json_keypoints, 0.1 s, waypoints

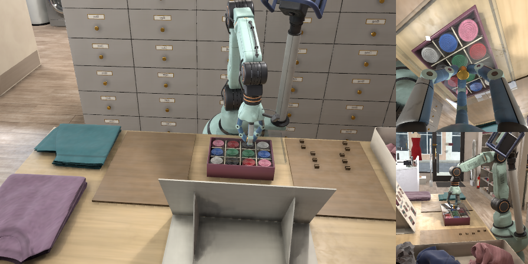R 342 52 119, 0 1 -100, 52 -85 -1, 18, tips 0 -16 146, 16 10 146, -13 7 146. Base. Camera 1453 4 822, -85 -11 -52, -12 99 -1
{"arm": {"points": [341.8, 51.4, 238.7, 332.3, 68.4, 118.8, 351.8, 36.3, 118.6], "thumb": [0.0, -16.0, 146.3], "index": [16.4, 9.8, 146.4], "middle": [-13.2, 7.4, 145.7]}, "base": [0.0, 0.0, 0.000]}

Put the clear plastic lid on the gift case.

{"arm": {"points": [337.2, 41.1, 237.9, 331.2, 51.5, 117.9, 343.3, 31.4, 117.8], "thumb": [0.0, 0.5, 138.1], "index": [-4.7, -3.2, 133.3], "middle": [6.3, -3.3, 133.7]}, "base": [0.0, 0.2, 0.000]}
